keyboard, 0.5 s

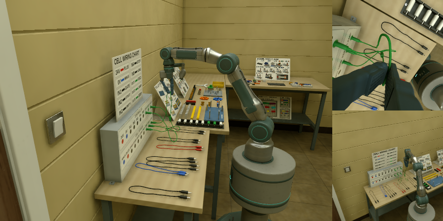R 29 429 1525, 8 99 -7, 100 -8 -3, 3. Base. Camera 716, 0 34 94, 100 0 0

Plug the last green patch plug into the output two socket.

> x3
